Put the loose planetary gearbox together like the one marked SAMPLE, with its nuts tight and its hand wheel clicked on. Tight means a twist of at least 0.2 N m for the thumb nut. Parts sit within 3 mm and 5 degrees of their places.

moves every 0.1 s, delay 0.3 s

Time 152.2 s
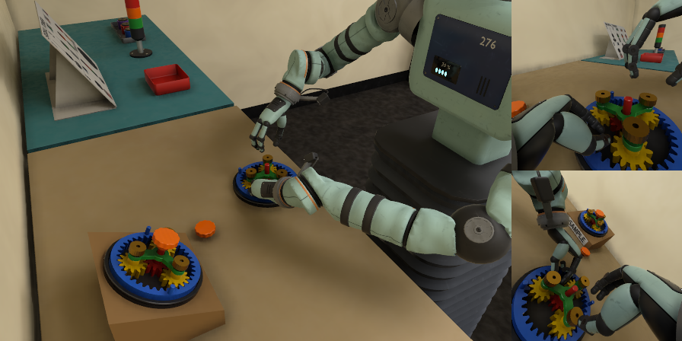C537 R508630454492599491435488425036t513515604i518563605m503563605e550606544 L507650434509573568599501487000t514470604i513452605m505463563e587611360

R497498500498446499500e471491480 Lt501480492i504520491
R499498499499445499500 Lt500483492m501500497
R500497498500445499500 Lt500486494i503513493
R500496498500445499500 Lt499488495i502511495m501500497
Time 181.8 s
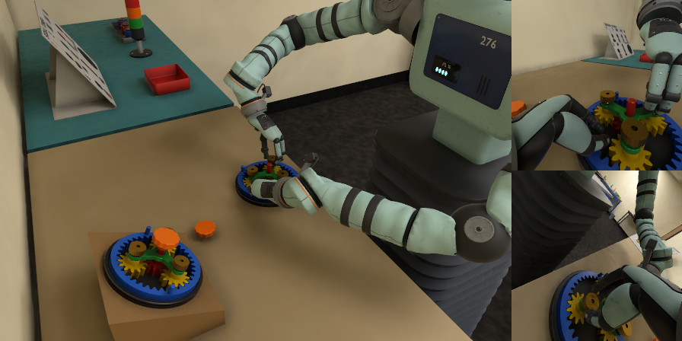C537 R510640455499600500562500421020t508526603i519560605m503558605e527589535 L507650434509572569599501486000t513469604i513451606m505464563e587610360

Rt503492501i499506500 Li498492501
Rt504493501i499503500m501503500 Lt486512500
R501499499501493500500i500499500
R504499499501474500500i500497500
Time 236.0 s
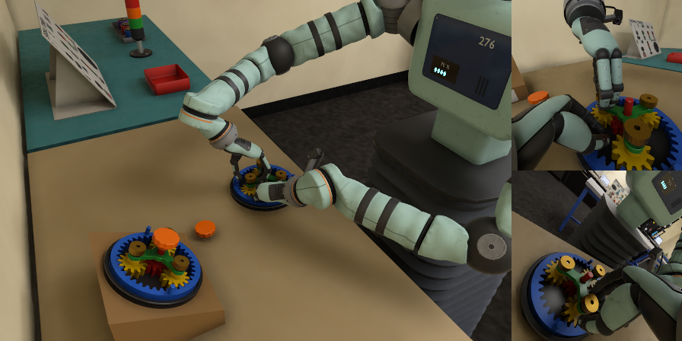C537 R497639434500600500600500497035t513516604i518563605m504563605e514588490 L507650431495573568600499509000t513469604i513451606m506464562e595617361

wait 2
L501502501
L501504502500500501500
L501498500500500500500
L501498501
hold
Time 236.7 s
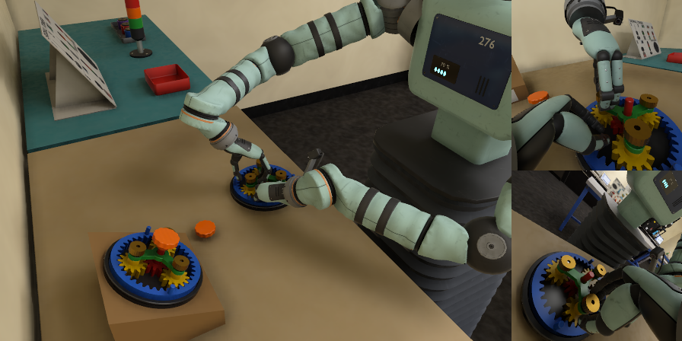C537 R497640434499600500600501497035t513516604i518563605m504563605e514588491 L507650431494573568600499509000t513469604i513451606m506464562e595617361

Lt500501501
hold
Lt501501500
L502500501500500501500
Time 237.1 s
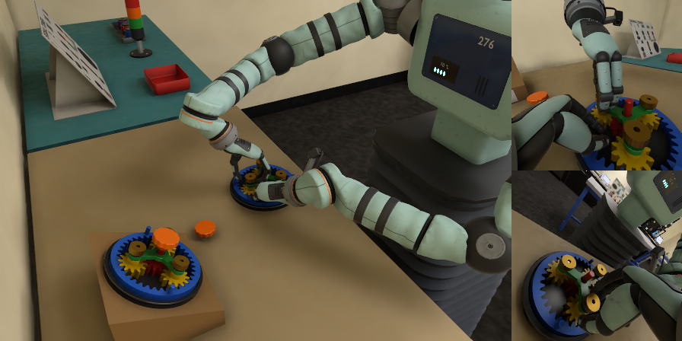C537 R497640434500600500600500497035t513516604i518563605m504563605e514588491 L507650431495573568600499509000t512469605i513451606m506464562e595617361

L501502502
L501504501
L501506500
L501507500499500500500
L501508501t498501500m499500500
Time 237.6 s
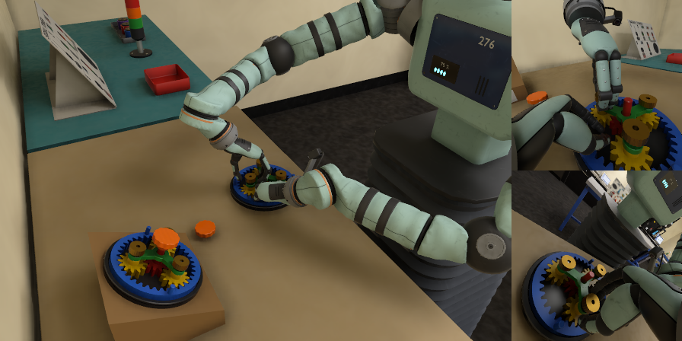C537 R497639434499600500600500497035t513516604i518563605m504563605e514588491 L507650431494573568600500509000t514470604i513452605m506464562e595618361

hold
Lt496501500
Lt496501501
Lm500499501
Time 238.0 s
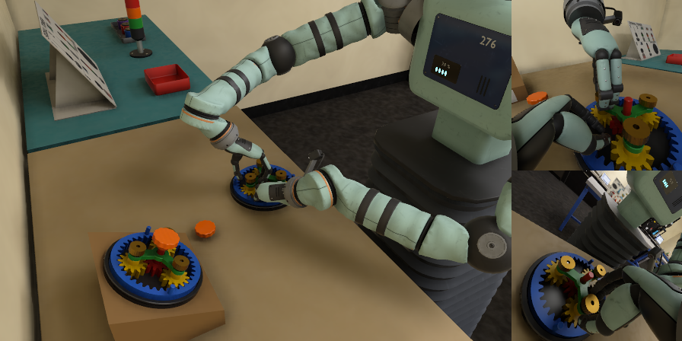C537 R498639434499600500600501497035t513516604i518563605m504563605e514588490 L507650431493573568600501509000t515470604i514453605m505464562e595618362

L502508501t495501500
Li499498500
Re502504498 L501509501t494501500m501500500
Re504509497 Lt493501500i498498500
Li498498501
Re502505498 Lm500501499
hold
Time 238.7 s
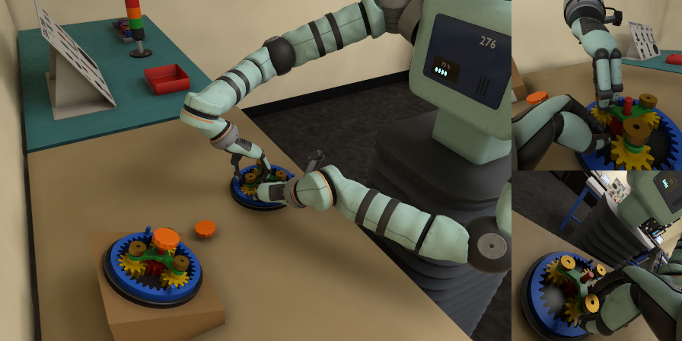C537 R498639434500600500600500497035t513516604i518563605m504563605e515590490 L507650431493573568600501509000t515469604i514452605m505463563e595618362

Lt493501500
hold
Lt492501500
Rt500502500i500497500m500497500
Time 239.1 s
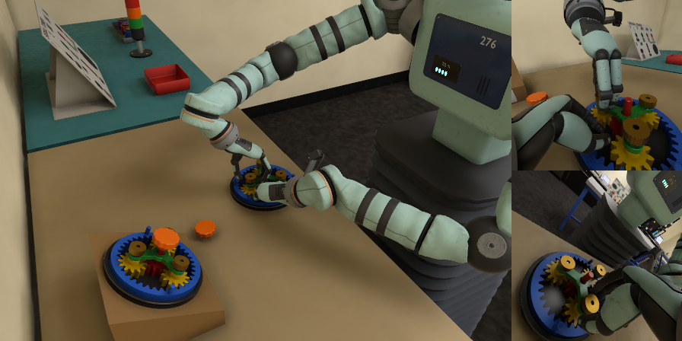C537 R498639434499600500600501497035t513516604i518563605m504563605e515592490 L507650431493572569600501509000t515469605i513453605m505464562e595618362

R500498500t500508500i500491500m500492500 Lt491501500
Rt500501500i500498500m500499500 Li499497501
R500499502t500505500i500497500m500499500
R501500502500502500500t500510498i500494498m500497499 Lt490502499
R501500501500510500500t501514497i499491498m500495499
R500500501500522500500 Li498496500
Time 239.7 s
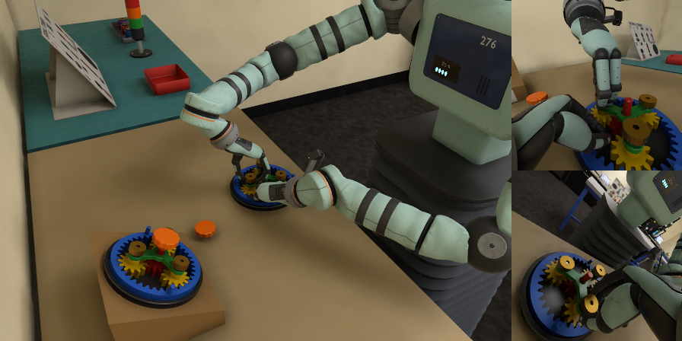C537 R498639434499600500600501497027t513520604i518559605m504559605e515592490 L507650431493572569600501509000t515469605i513452605m505464562e595618361

R501500501500539500500t501512497m500497500 Lt489502499
R501500501500552500500i500493498 Lm500499500
R500500500499557500500t502512497e520522544 Li498496501
R500500500499559500500m500498499 Lt488502499
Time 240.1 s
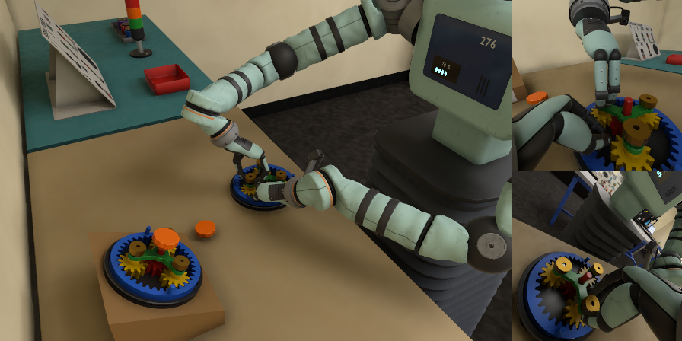C537 R498639434499600500598501480020t512523604i518556605m504555604e516593494 L507650431493572569600501509000t514470604i513453605m505464562e595618362

R500500500499559500500t503512497 Lm500500501
R500501500499558500500e524515533
R500501500499558500500t503511497i499493498m500497499 Lt488502500
R500500500499558501500e521518513
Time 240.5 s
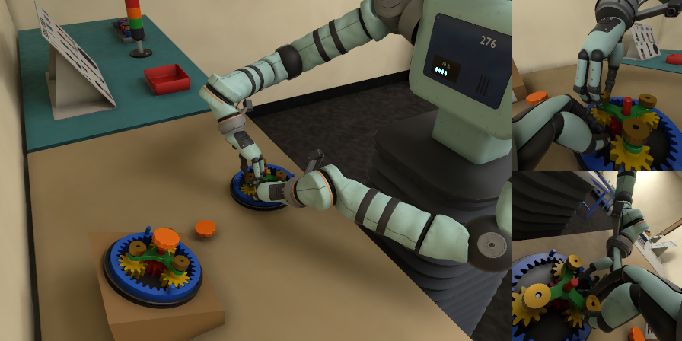C537 R497640434499600502540502409019t512523604i518555605m503555605e526602516 L507650431493573568600501509000t514469604i513452605m505463562e595618362

R500500500499558501500 Lt487503500
R499499500499555500500t502508498i499494499m500497499e518526486
R499499500499542501500t500501500i500499500m500499500 Li498497501
R499499501500522501500t499499500i500501500m500501500
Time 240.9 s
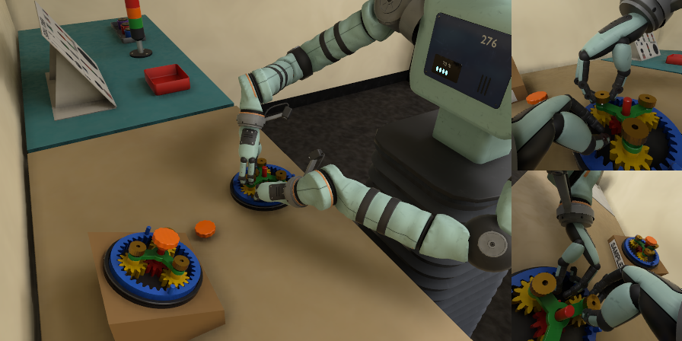C537 R497640435500600502455502411016t513526603i518554604m503555604e535610522 L507650431493572569600501509000t513468604i513451605m505463563e595618362

R499500501501487500500t499498500i500501500m500502500 Lt487504499m500500499
R499500501501458500500t499498500i500501500m500502500 Lt487505499
R499499501500448500500t500498500i500502500m500503500e483474518
R499499501500447500500t500494500i500505500m500505500 Lm500501500
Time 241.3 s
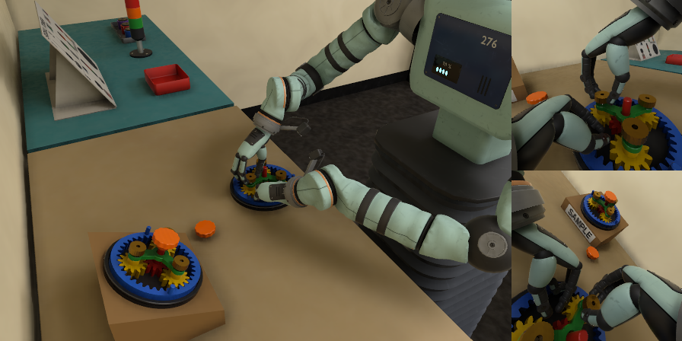C537 R497640435501600500420501440021t513524604i518557605m503556605e537614519 L507650431493572569600501509000t513468604i513451606m505463563e595618362

R499499501499445500500t500494500i500506500e482481495 Lt486505500
R498498500499443499500i500504500m501503500
R499498500500443499500i500501500m501502500e478487471
R499498500500443499500t500504500i500496500m500497500
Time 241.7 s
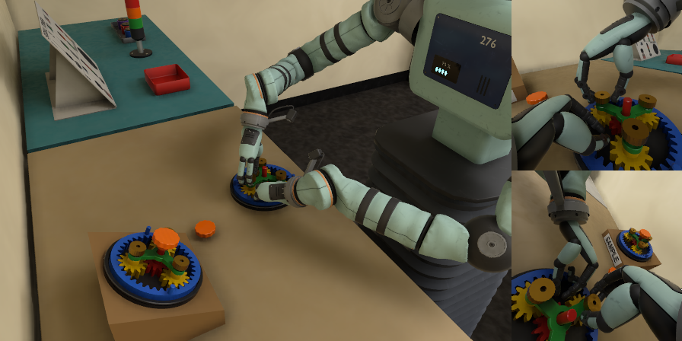C537 R497640435499600502485502401029t513519604i518561605m503560605e529604522 L507650431493573569600501509000t513469604i513452605m505464562e595618362

R500499499500442499500i500491500m500491500
R500499498500442499500t500507500i500489500m500490500 L501509500
R500498499500442499500t500504500i500498500m500501500 Lt485506499m500499500
R499498499500450500500t500508499i499498499m500501500
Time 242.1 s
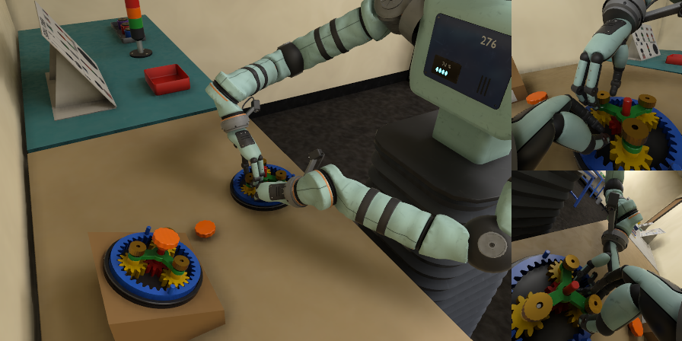C537 R498640435499600501565501424030t513518604i518562605m503561605e520598508 L507650431494572569600500509000t513469604i513452606m505464562e595618361

R499498499500479500500t500512497i499496498m500499499 Lt485507499i499497501
R500498500500511500500t500512497
R501498501500536500500t500513497i500492498m500496499
R501498500500552500500t500510497i500494498e514519540
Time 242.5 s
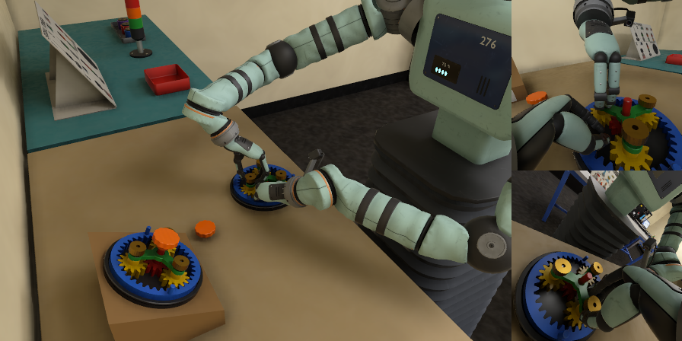C537 R498640435499600499599501486022t514522604i518556605m503558605e516592494 L507650431494572569600500509000t513469604i513452606m505463562e595618362

R501499499500558500500t500509498i500495499m500497499
R500499499500558500500t501510497
R500499499499558500500t501512497i499494499m500496499 Li498496501
R500499500499558500500i499493498e522513534
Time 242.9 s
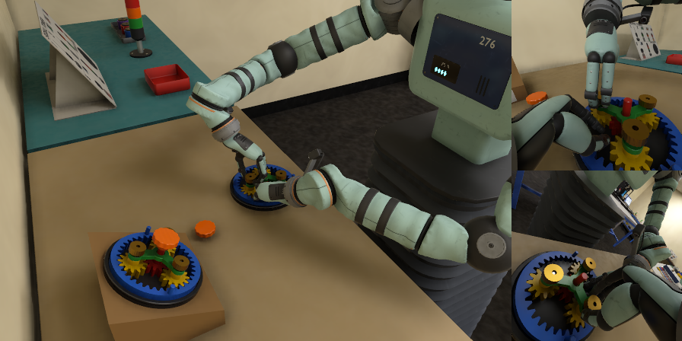C537 R498640435499600501576501435019t513524604i518555605m503556605e521598509 L507650431494573569600500509000t513469604i513452606m505463562e595618362

R500499500499558501500t501513497i499492498m501495499 Li499495500
R500500500499558501500t501512497e519516513 L501509499
R500500500499558500500i500491497 Lt486507500
R499500500500554500500t501508498i500493499m500496499e516526485
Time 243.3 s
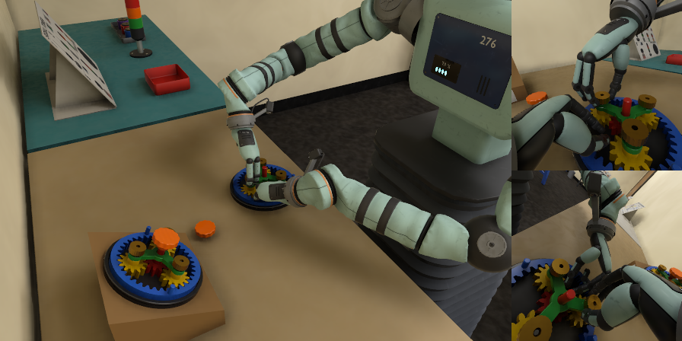C537 R498640435500600502497502400019t513525604i518556605m503557605e529603523 L507650432493572569600501509000t513469604i513452606m505463562e595618362

R498499500500541501500t500502500i500498500m500499500
R498499500500522501500t500499500i499501500m500501500 Li499497501
R499500500501488500500t500499500i499502500m500502500
R499500501501458500500t500499500i499502500m500503500 Li499498501
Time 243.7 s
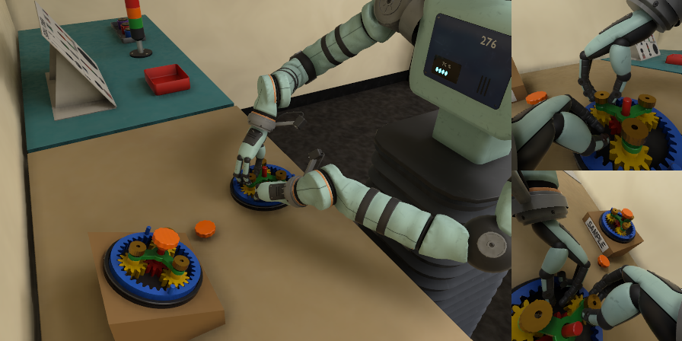C537 R498640435501600500425501434019t513525604i519556605m504557605e536613519 L507650431494572569600500509000t513469604i513451605m505463562e595618362

R499500501500447500500t500498500i500503500m500503500 Lt487507501
R499499501500446500500t499493500i500506500m500506500e484477506
R498499500500445500500i500506500m500504500
R498498499499444499500i500502500 Lt487508500
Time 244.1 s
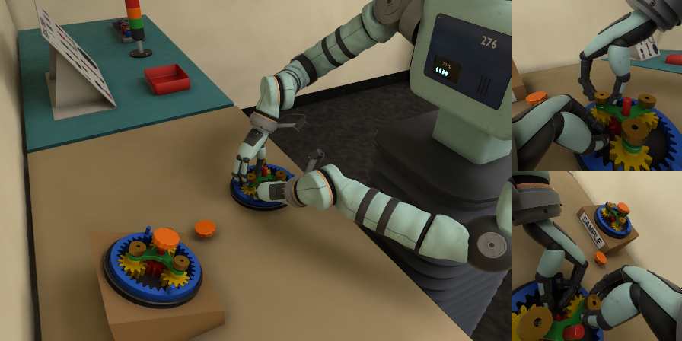C537 R497640435500600502447501415024t513522605i518559606m504559606e532605524 L507650431494573569600500509000t513469604i513451605m505463562e595618362

R499498499499443499500e480490470 Li499498500
R500498499499442499500t500506500i500495500m500496500 Li499499500
R500498499500442499500i500490500m500490500 Lt487508500
R500498499500442499500t500506500i500494500m500494500
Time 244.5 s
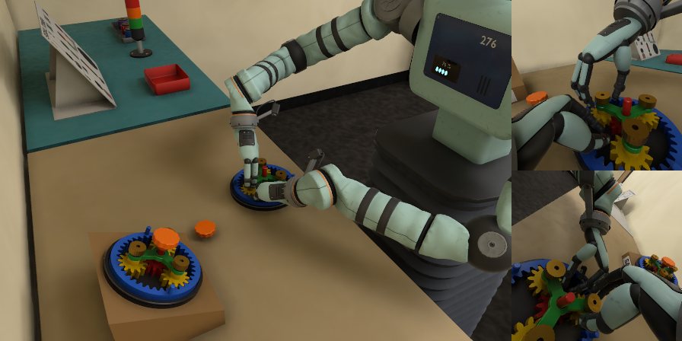C537 R497640435499600502527502404035t512516605i518564606m504563606e524599517 L507650431494573569600500509000t514469605i513451606m505463562e595618361

R500498499500442499500t500506500i500493500m500494500 Lt488508500
R500497499500449500500t500502499i500497499m500499499
R500497499500479500500t500506498i500495498m500497498
R500497500500511500500t500512496i500492497m500496498 Lm500501500
